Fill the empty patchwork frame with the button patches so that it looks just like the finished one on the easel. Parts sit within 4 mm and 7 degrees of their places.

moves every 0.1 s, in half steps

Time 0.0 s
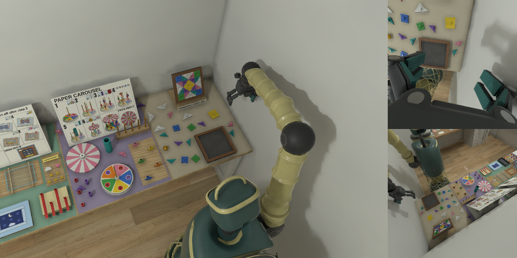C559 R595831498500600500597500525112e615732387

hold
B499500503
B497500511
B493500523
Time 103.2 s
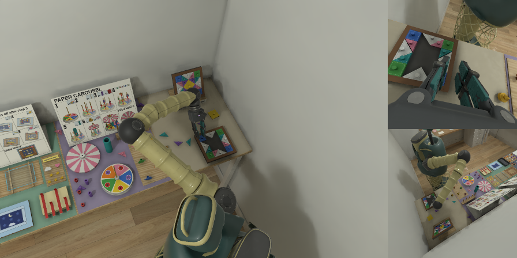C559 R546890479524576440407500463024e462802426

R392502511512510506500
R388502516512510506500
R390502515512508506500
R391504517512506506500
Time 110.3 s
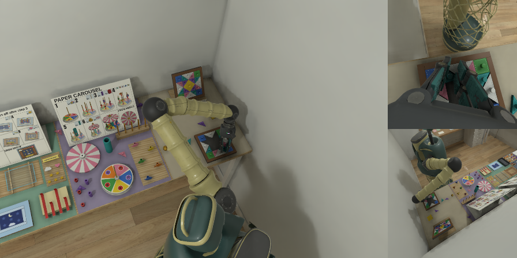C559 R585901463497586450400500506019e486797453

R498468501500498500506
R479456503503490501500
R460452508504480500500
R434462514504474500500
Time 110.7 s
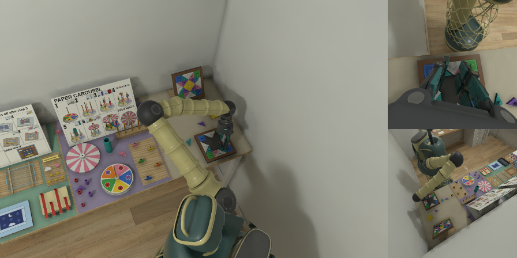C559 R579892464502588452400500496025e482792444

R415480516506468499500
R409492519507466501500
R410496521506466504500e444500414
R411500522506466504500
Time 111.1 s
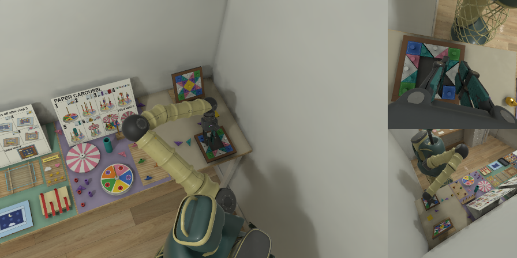C559 R559890469513590458404500470025e468791424

R410502521506466504500
R410506521506466504500
R415514523506466504500
R433532518506472504500
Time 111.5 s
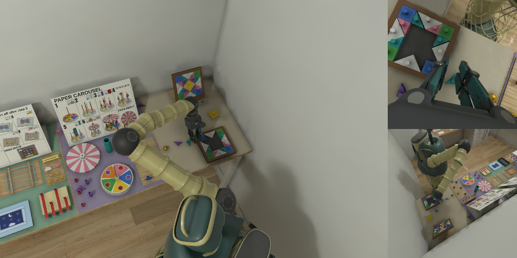C559 R540893474521592466415500447025e460792408

R457542512504480505500
R482536504504488503500
R493524499e494514501
R498512496
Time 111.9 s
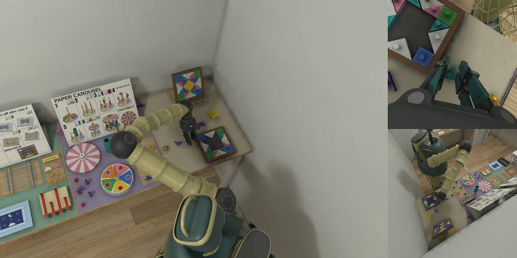C559 R536900474523593470420500441025e457795406

hold
hold
R500500500
hold
hold
R500500500
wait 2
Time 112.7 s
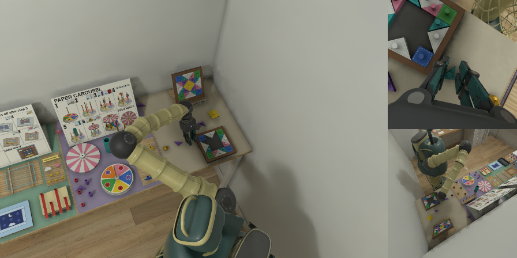C559 R536900475522593470419500441025e457795406

R502508499
R502518499
R502518499
R502512499
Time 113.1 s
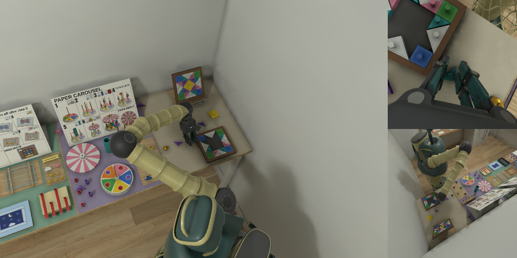C559 R537903475522593470419500441025e457796407

R499508498
hold
R500502500
R500500500500500500475
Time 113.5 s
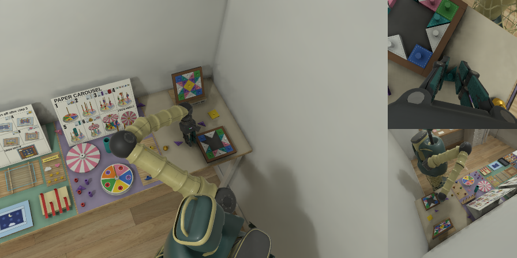C559 R537904474522593470419500441025e457797408

hold
R499500498
hold
hold
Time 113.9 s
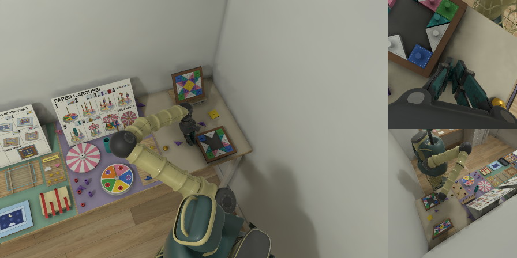C559 R537904474522593470419500441011e457797408

hold
R500486500500498500500
R503470501500494500500
R512460503500478500500
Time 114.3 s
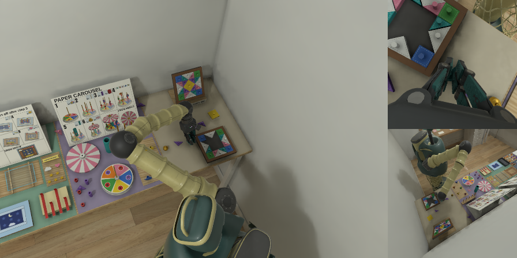C559 R537900475523593471422500437011e457795406

R523458507500460500500e511470477
R536464511500450500500e514466482
R547472515500446500500e522460490
R552484515500444500500
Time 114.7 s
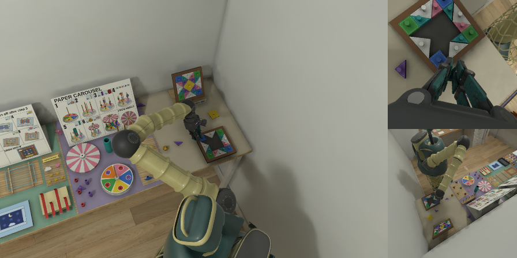C559 R546893478532593481451499413011e461787403

R552494515499442498500
R551498514501442497500
R550498516502442499500
R550500516502442499500
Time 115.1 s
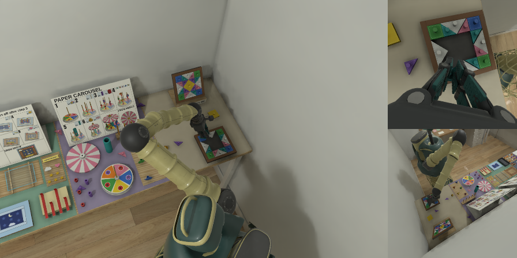C559 R557893481537593496492499400011e470775404

R550506516502444499500
R542514513500450500500
R534518510500460500500
R520520506502474499500
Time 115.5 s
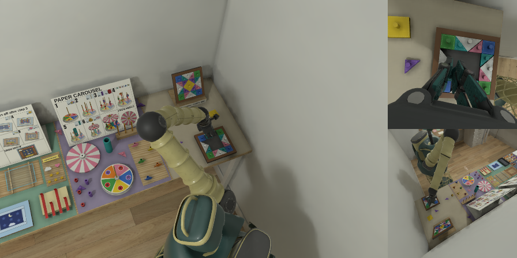C559 R565896484536593509526499404011e486762410

R505518502502486499500
R499510498
hold
hold
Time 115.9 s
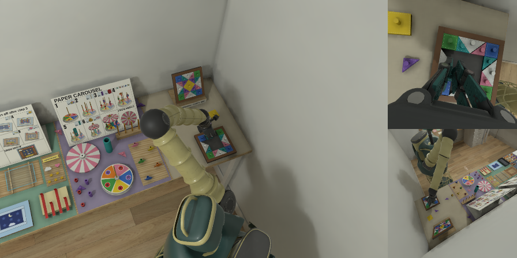C559 R566898484536593511530500405011e489760412

hold
R500500500
R500502500
R502506499
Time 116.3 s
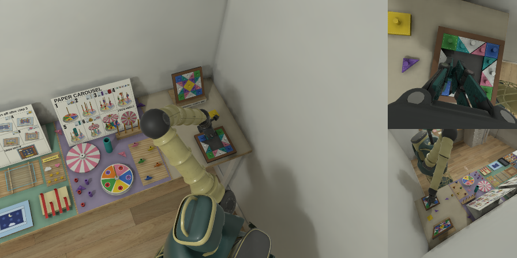C559 R566898484536593511530500405011e489760412

R502510499
R500510500
R500506500
R500504500
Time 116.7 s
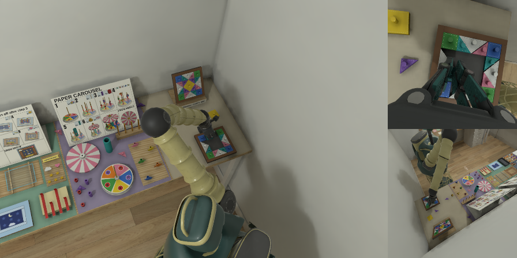C559 R566900484536593511530500405011e490761414

R500504500
R496504502
R493504503
R491504504
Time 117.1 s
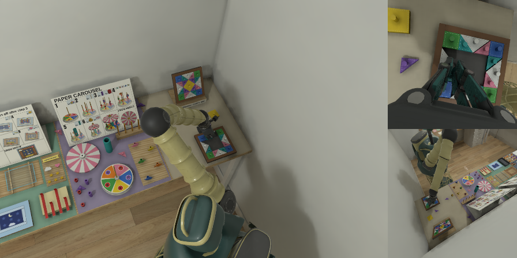C559 R565901485536593511530500405011e490761415

R493502503
R496502502
R499502498501500502515
R499502498501500502508
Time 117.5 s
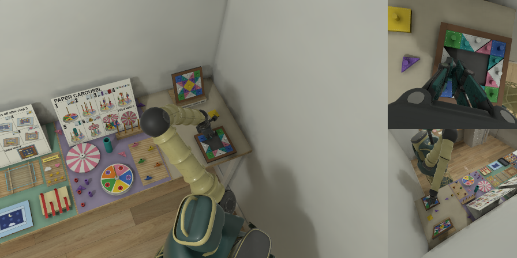C559 R564902485535593511530500405014e489762415

R500502500500500500500
hold
hold
hold
hold
